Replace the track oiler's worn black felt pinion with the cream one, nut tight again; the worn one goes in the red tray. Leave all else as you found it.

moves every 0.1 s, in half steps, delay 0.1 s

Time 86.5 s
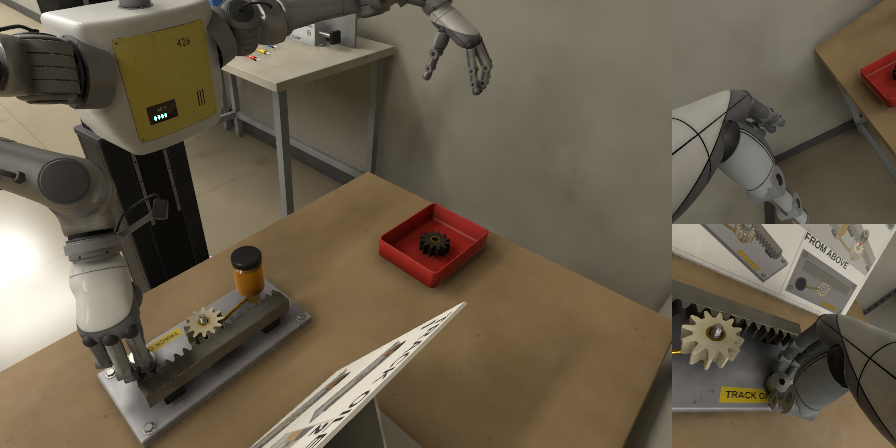C537 R432627343500600500534500406022t515530634i526568636m507569635r489544571e349531357 L562582487500600500420500560103t509510633i525388635m507387635r489387631e522558586

R498494501t501512497
R498478501t501512497i499494498m500495498r500500497
R503458503500494500500t501510497i499493498m500495499r500500497
R516438510500478500500t501510497r500500497
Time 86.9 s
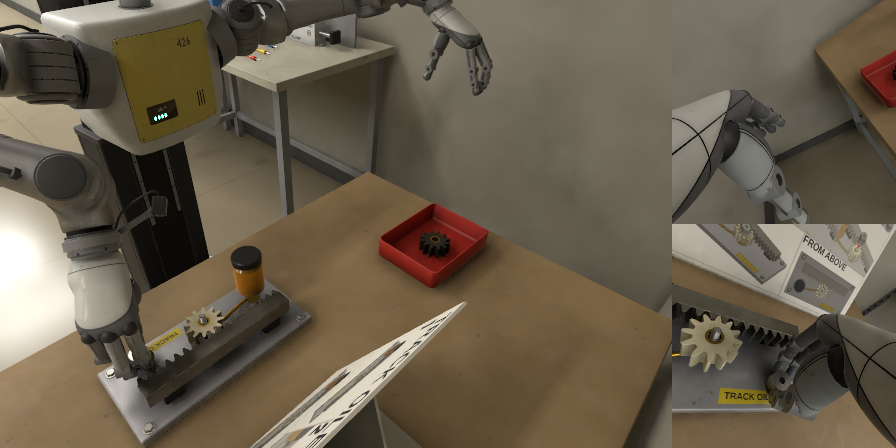C537 R432623343500600500535500406020t516532634i525569635m507568635r489544567e347530358 L562582486500600500420500560103t509510633i525388635m507387635r489387631e522558586

R534428518500458500500t501511497r500500497
R555432527500432500500t501513497i499492498m500494498r500501497e485486510
R568448534500414500500t501515496i499491498r500501497e501490504
R571470534502414499500t501516495m499493497r500501497e517498496
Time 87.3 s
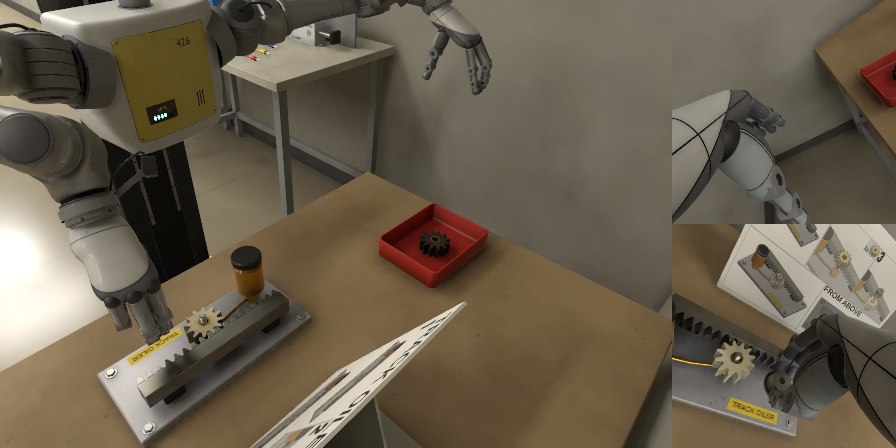C537 R442611348499600500571501430019t516533634i526568635m507568635r489544563e344527360 L562582487500600500420500560103t509510633i525388635m507387635r489387631e522558586

R562488529500426497500t501516495r500501498e523506490
R543506519500448497500t501516495r500501499e525510489
R523516512500468497500t501515496i498491497r500502499e521512490
R508514506t501515496m500494498
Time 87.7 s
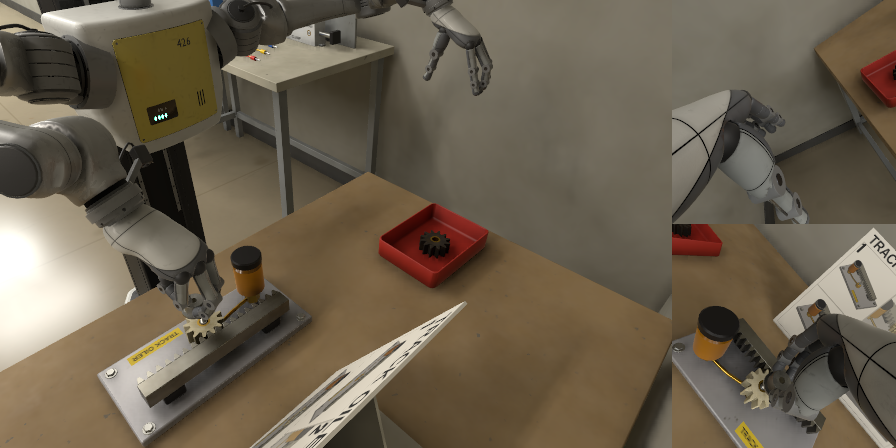C537 R452611352499600499593501463019t516533634i526569636m506567635r489546561e348528358 L562582486500600500420500560103t509510633i525388635m507387635r489387631e522558585

Rt501515496
Rt501516495
R498498501502500499500t501516495
Rt501515495
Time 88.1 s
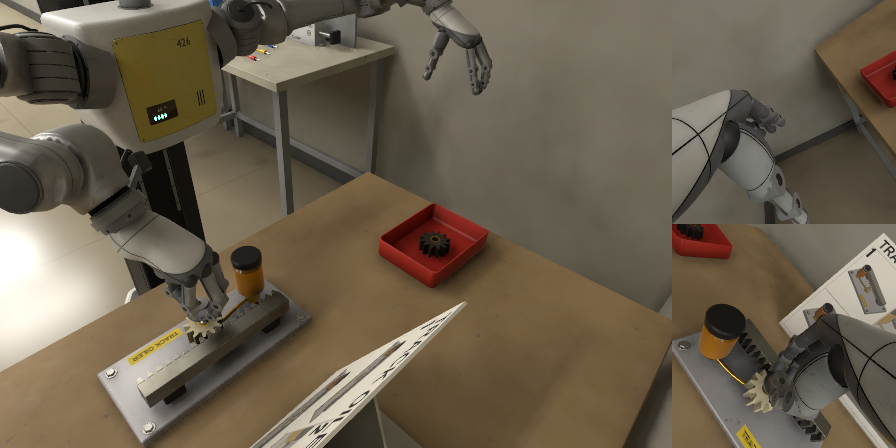C537 R452612352500600500594500465019t516533634i525569636m506567635r489547560e348529358 L562582487500600500420500560103t509510633i525388635m507387635r489387631e522558586

Rt501515496
R498500501t500515496i499490497
R500502503t500515496
R498506504t500515495
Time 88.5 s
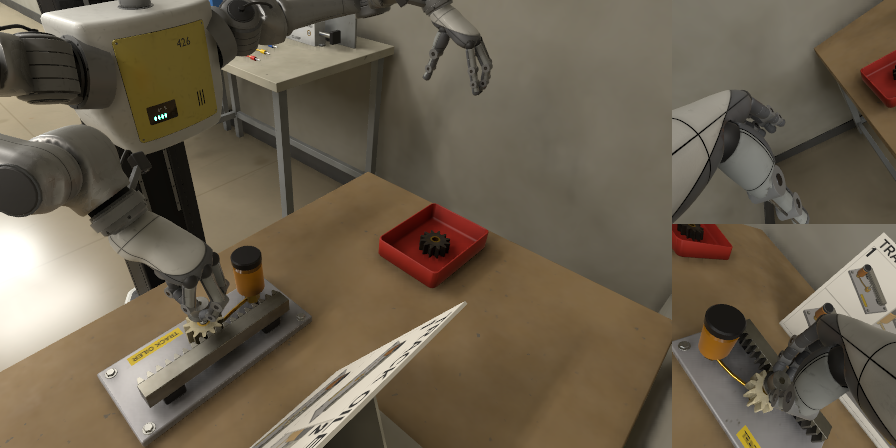C537 R453612352500600500594500465019t516533634i526568636m506567635r489547560e348529357 L562582487500600500420500560103t509510633i525388635m507387635r489387631e522558586

R498508504t500516495
R498510501t500516495
R498510501t500515495
R498510501t500515495
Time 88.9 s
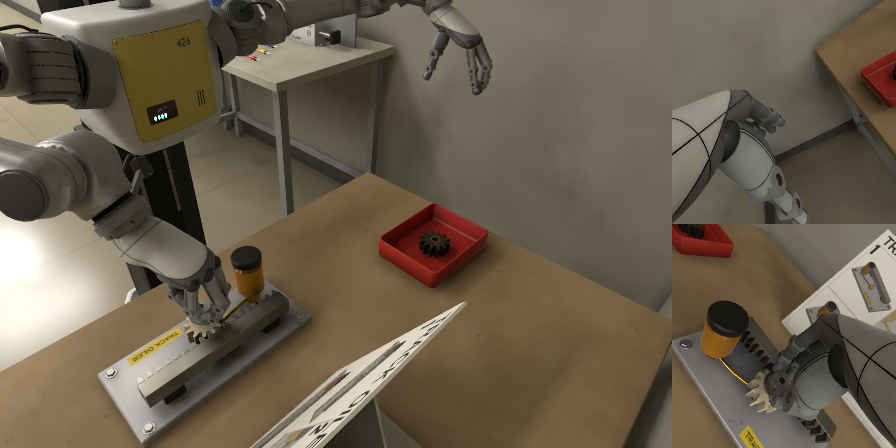C537 R453615353500600500594500465019t516533634i526568636m506567635r489547560e349530357 L562582487500600500420500560103t509510633i525388635m507387635r489387631e522558586

Rt500515496
Rt500516495
Rt500516495m500495498
Rt500516495
Rt501520493i498489496m500493497
R497500503500504500500t502531488i497483494m500487495r500499501
R497500503500514500500t503536484i497481492m500485493
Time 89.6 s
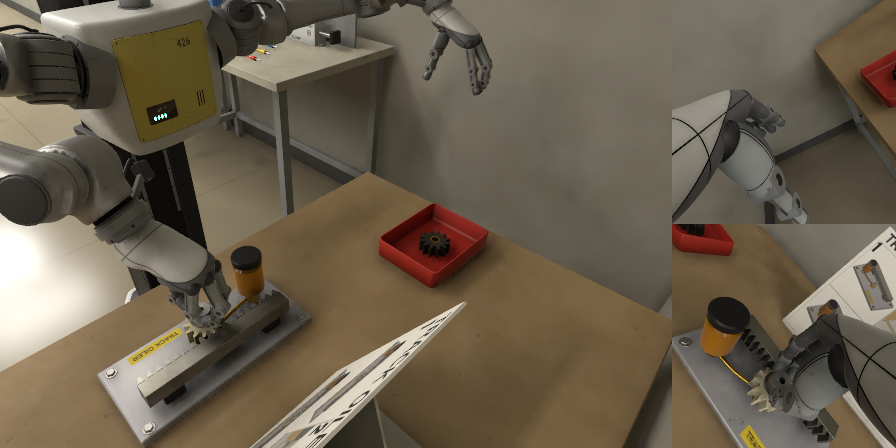C537 R453615353500600500593500464018t516533634i526568635m507567635r489547560e349530357 L562582486500600500420500560103t509510633i525388635m507387635r489387631e522558586

R498500504500540500500t503537483i497479492m499484493e523496496
R498500504501566502500t503536484i497480492r500500499
R500500503500592500500t503534485i496480493
R500500503498610501500t502532487i496481493m500486494
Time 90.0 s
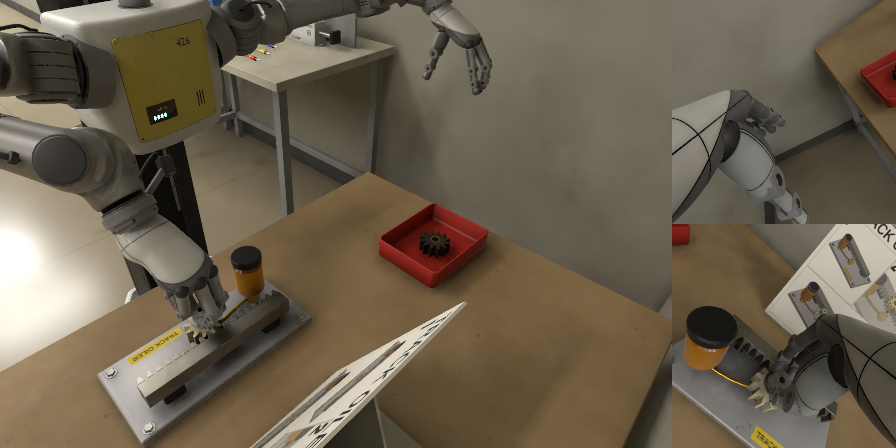C537 R452615353500600501570501429017t516534633i526568635m506566634r489546560e356528356 L562582487500600500420500560103t509510633i525388635m507387635r489387631e522558586

R501500502498620501500t502530488i497482494m500488495e626480500
R501500502500624503500t502528489i498483494m500489496
R501500502500626503500t501527490m500490496
R500500500498626504500t501526491i497485495e624508512
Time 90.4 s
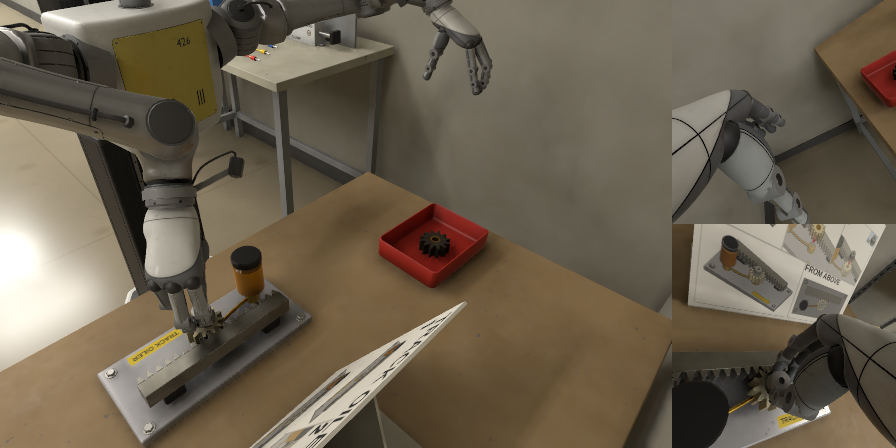C537 R453615353501600501491501400018t516533634i527568635m506566635r489546560e379525357 L562582487500600500420500560103t509510633i525388635m507387635r489387631e522558585

R498500501498626504500t501525491i497486495m500491496e612508517
R498500501500626503500t501524491m500492497
R498500501498626501500t501524492
R497498500500626500500t501525491m500491497e554540501
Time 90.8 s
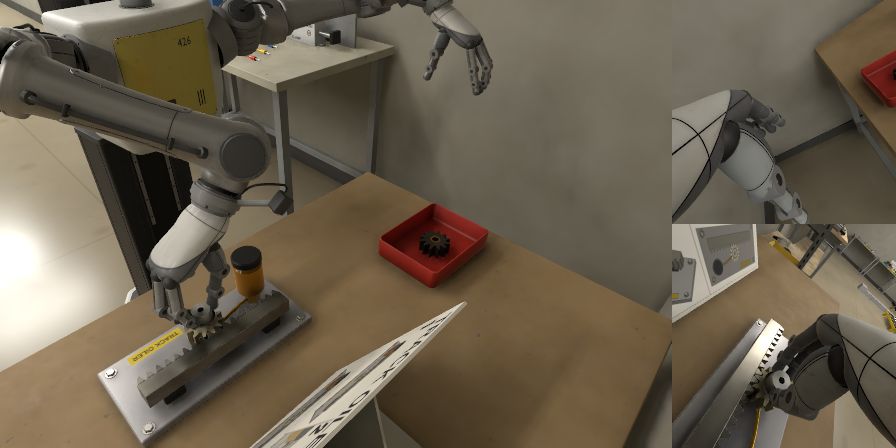C537 R453615353500600500417500445018t516533634i526568635m507567635r489546560e397529359 L563582487500600500420500560103t509510633i525388635m507387635r489387631e522558586

R497500500500626500500t501526490i497485495m499490496
R497500500500626500500t501526490
R497498500500626500500t501526490
R497498500502626499500t501527490e482538482
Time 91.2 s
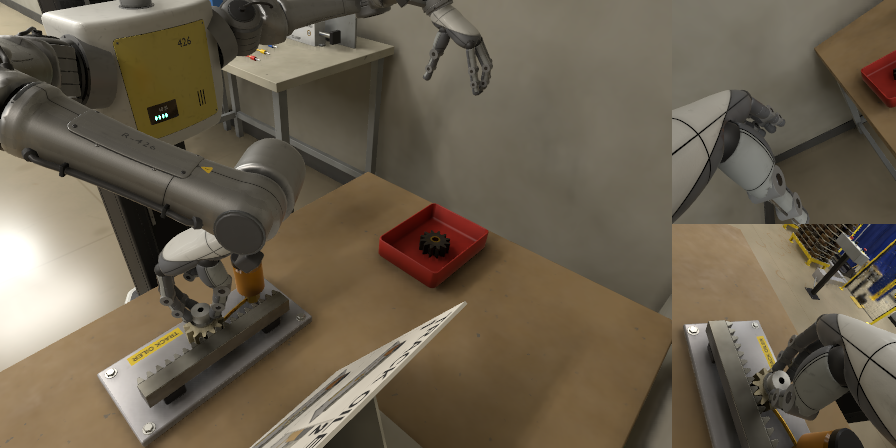C537 R453615353500600499405500530018t516533634i526568635m506566635r489546560e400537357 L562582487500600500420500560103t509510633i525388635m507387635r489387631e522558586

R497498500502626499500t501527490
R496498501502626499500t501527490
R496498501502626499500t501526490m500491496
R496498501502626499500t501526491m500492497
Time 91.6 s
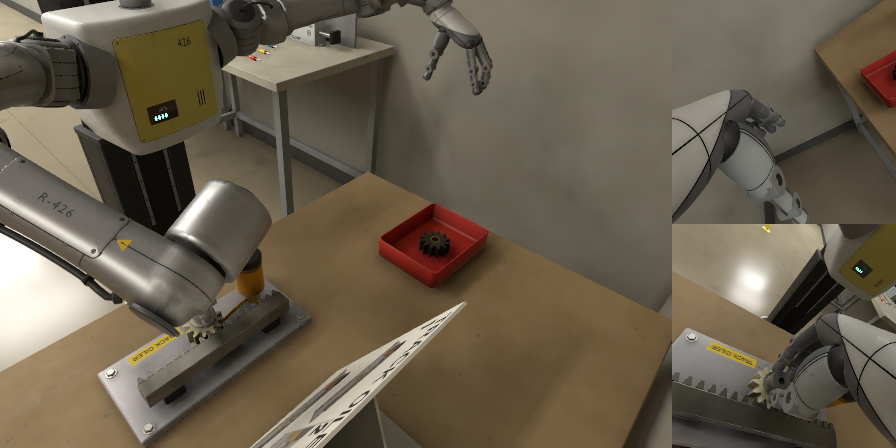C537 R453615353499600499463501593018t516533634i526567635m506566635r489546560e388542353 L562582486500600500420500560103t509510633i525388635m507387635r489387631e522558586

R496498501500626497500t501526491
R496498501500626497500t501526491
R496498501502628496500t501526491i498486495
R496498501502628496500t501525491m500493497
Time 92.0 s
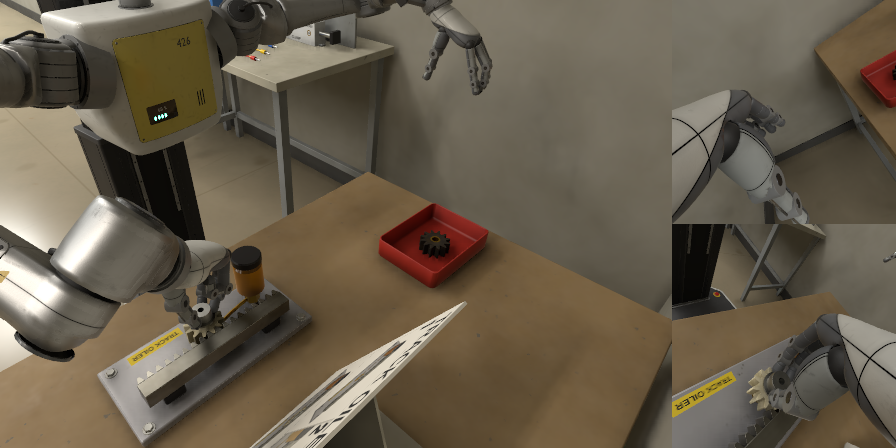C537 R453615352499600499550502587018t516532634i526567635m506566635r489546560e365540351 L562582487500600500420500560103t509510633i525388635m507387635r489387631e522558586

R497498503500624497500t501525491e409468520
R497498503502620499500t501525491i497487495
R498496504502586496500t501526490i497486495m500492497
R498496504502538496500t501527490
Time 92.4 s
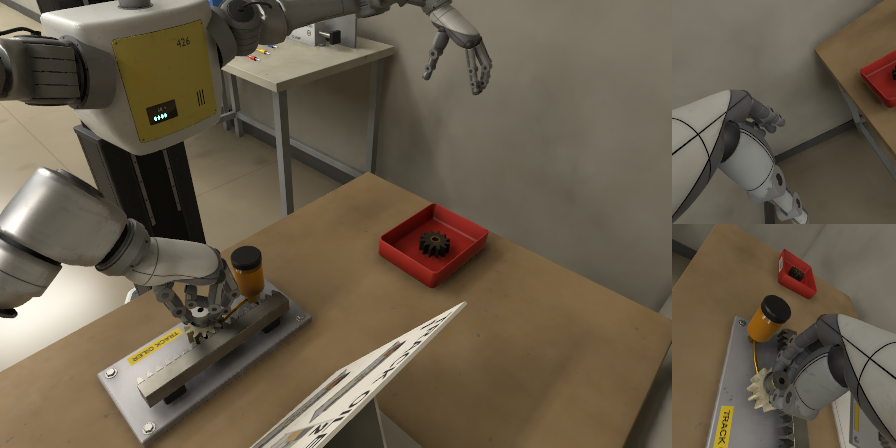C537 R453615352499600500596501526018t516532634i526567635m506566635r489546560e351533355 L562582487500600500420500560103t509510633i525388635m507387635r489387631e522558586

Rt501528490i498485495m500491497
Rt501528490
Rt501525491i497486495m500492497
Rt500511497i498494498m500496498
R498498504500498500500t500499500i499500500m500500499
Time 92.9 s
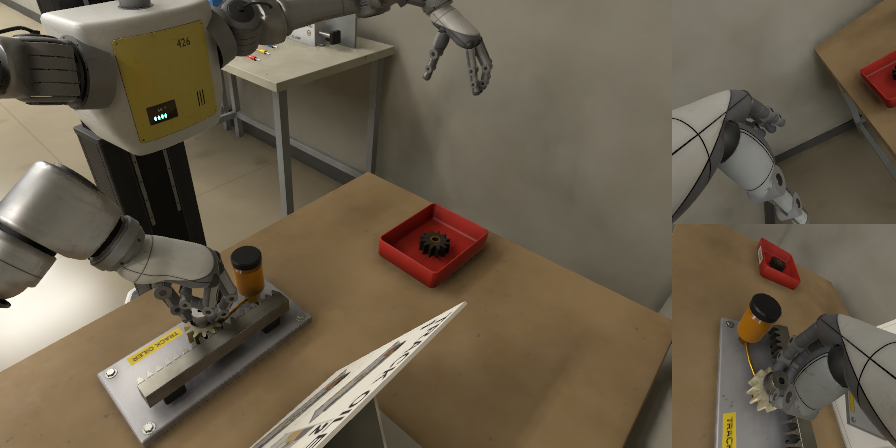C537 R453615352500600500597500523018t516533634i526568635m507566635r489546560e350533356 L562582486500600500420500560103t509510633i525388635m507387635r489387631e522558586

R498498504500482500500i500501500m500501500
R498498504500458500500
R498500501498426501500t500500499i500501500m500501500
R498500501498398501500t500499500i500502500m500501500
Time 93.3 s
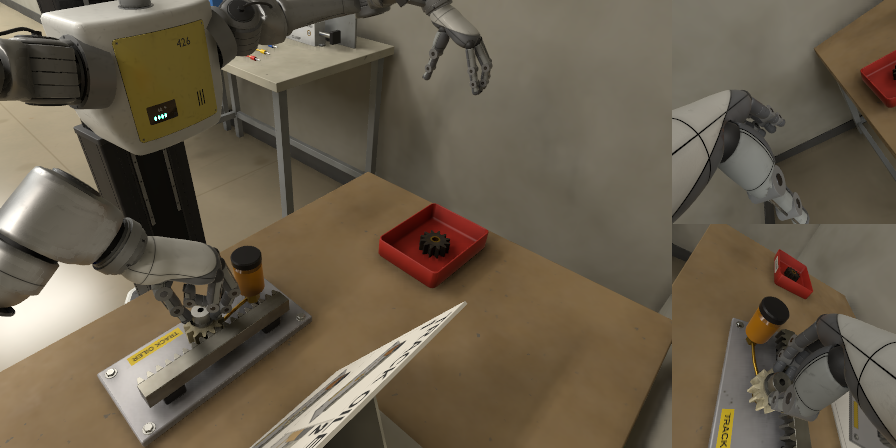C537 R453615353500600500587500550023t515530634i526570636m507569635r489546560e353537354 L562582487500600500420500560103t509510633i525388635m507387635r489387631e522558586

R498500501500384500500t499495500i500505500m500506500r500499502e598530479
R500498503502378499500t499495500m500507500r500499506
R501498502500378500500m500504500r500499507
R500498503500378503500t500500501r500499506
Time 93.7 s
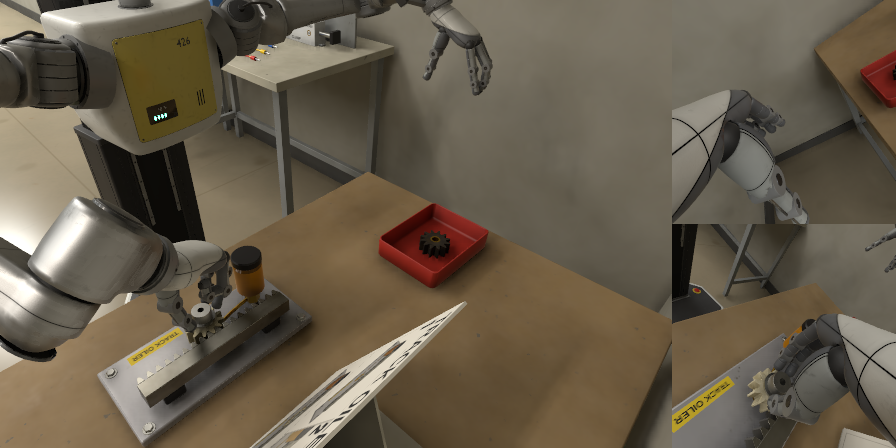C537 R453615353502600500520499598033t514525634i526574636m507575635r489545565e372543351 L562582486500600500420500560103t509510633i525388635m507387635r489387631e522558586

R498498501498380504500t500501500r500499505e621504512
R498498501497378503500
R500498500497378503500r500499502
R498498501497380503500
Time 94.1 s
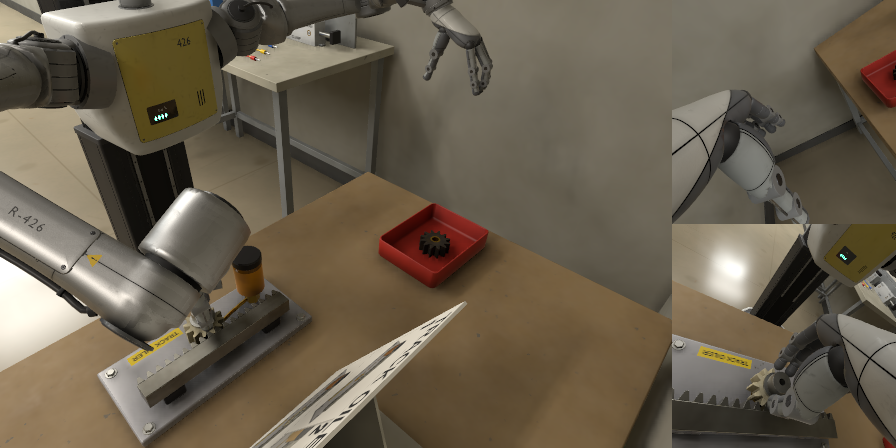C537 R453616353502600501438500579032t515526634i526575636m507575635r489544570e392543353 L562582487500600500420500560103t509510633i525388635m507387635r489387631e522558586

R500496500496378501500r500500501
R498496501496378501500e545464525
R498496501494378502500
R497496500496378501500
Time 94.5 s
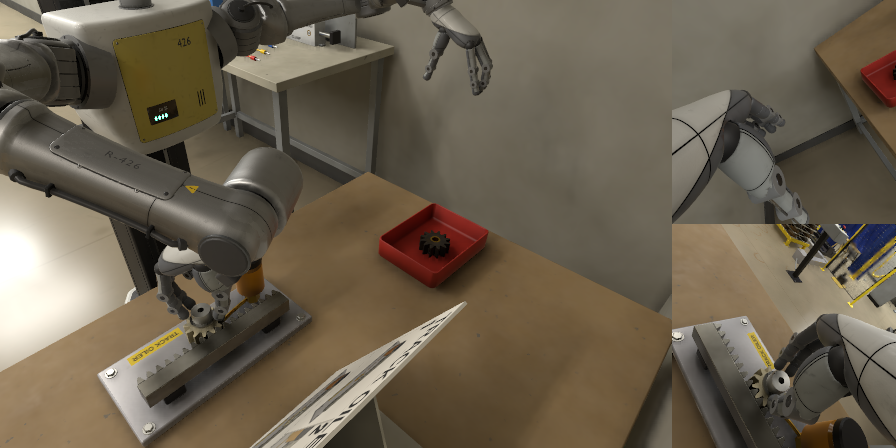C537 R453616353501600501400501504032t515526634i526575636m507575635r489544571e400536357 L562582487500600500420500560103t509510633i525388635m507387635r489387631e522558586

R499496498497378500500
R497498497497378500500e474458506
R497498497496378498500
R499496498496378498500
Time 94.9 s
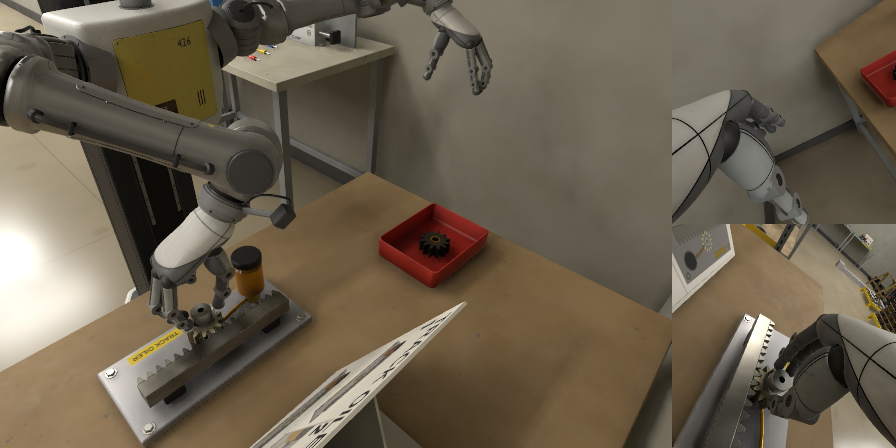C537 R453616353500600501433501426032t515526634i526575636m507575635r489544571e394528358 L562582487500600500420500560103t509510633i525388635m507387635r489387631e522558586

R499496498497378497500
R499496498499378498500e403482491
R497496500500378497500
R498496501500378497500
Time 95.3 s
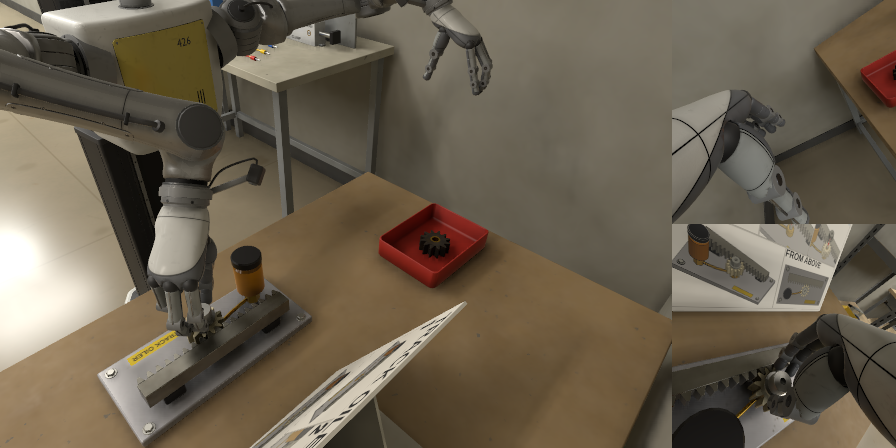C537 R453616353498600501514501401032t515526634i526575636m507575635r489544571e375525357 L562582487500600500420500560103t509510633i525388635m507387635r489387631e522558586

R497496500500382497500
R497498500500388497500e392518500
R496498501502398496500
R498496501503410495500
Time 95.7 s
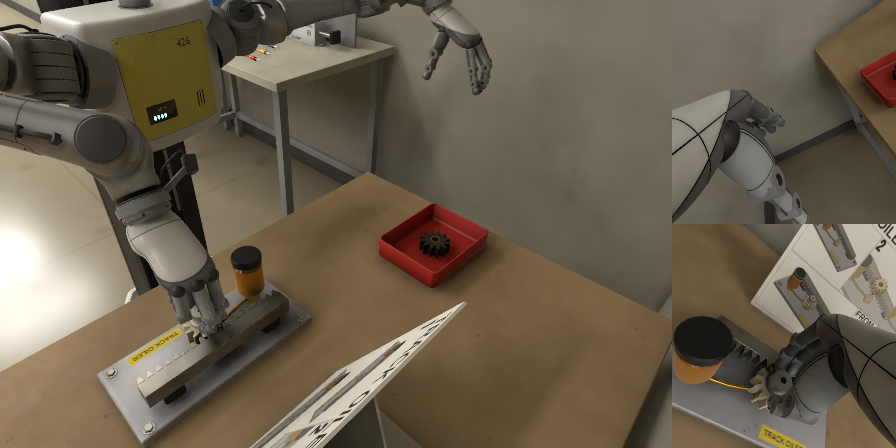C537 R453616353497600500580502440032t515526634i526575636m507575635r489544571e355529356 L562582487500600500420500560103t509510633i525388635m507387635r489387631e522558586

R499496498502422493500
R500496497502450493500
R500496497500478494500
hold
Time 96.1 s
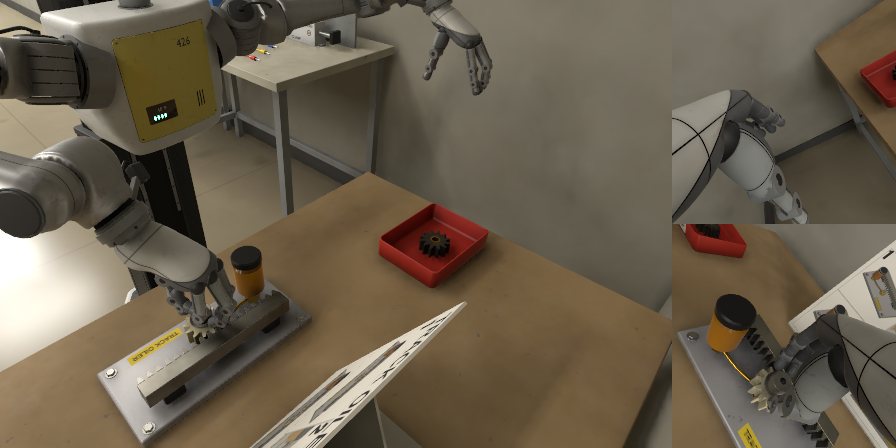C537 R453616353499600500597501475032t515526634i526575636m507575635r489544571e348533356 L562582486500600500420500560103t509510633i525388635m507387635r489387631e522558586

hold
hold
hold
Rt500502500i500496500m500497500
Rt501505500i500494500m500495500
